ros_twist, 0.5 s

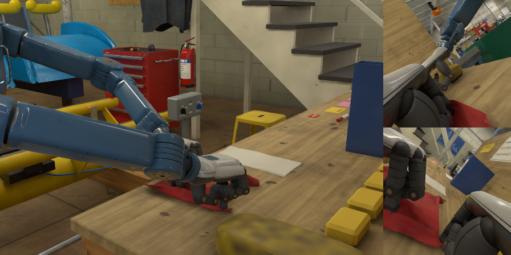R 857 -482 878, 28 21 -94, 76 55 35, 0, tips 30 63 114, 24 68 177, 9 62 106, -14 57 94, -32 55 85. L 763 -393 876, 23 -54 -81, -32 74 -59, 0, tips 30 -63 114, 24 -68 177, 9 -62 105, -14 -57 94, -31 -55 85. Camera 681 -1382 1345, 10 96 -28, 99 -11 -1

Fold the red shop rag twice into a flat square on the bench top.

right_twist: {linear: {x: 0.021, y: -0.037, z: -0.001}, angular: {x: 0.00, y: 0.00, z: 0.00}}
right_gripper: {position: 0.000}
right_thumb: {thumb_x: 0.000, thumb_y: 0.000, thumb_z: 0.000}
right_index: {index_x: 0.000, index_y: -0.004, index_z: 0.000}
right_middle: {middle_x: 0.000, middle_y: 0.000, middle_z: 0.000}
right_ring: {ring_x: 0.000, ring_y: 0.000, ring_z: 0.000}
right_little: {little_x: 0.000, little_y: 0.000, little_z: 0.000}
left_twist: {linear: {x: 0.000, y: 0.000, z: 0.000}, angular: {x: 0.00, y: 0.00, z: 0.00}}
left_gripper: {position: 0.000}
left_thumb: {thumb_x: 0.000, thumb_y: 0.000, thumb_z: 0.000}
left_index: {index_x: 0.000, index_y: 0.000, index_z: 0.000}
left_middle: {middle_x: 0.000, middle_y: 0.000, middle_z: 0.000}
left_ring: {ring_x: 0.000, ring_y: 0.000, ring_z: 0.000}
left_little: {little_x: 0.000, little_y: 0.000, little_z: 0.000}
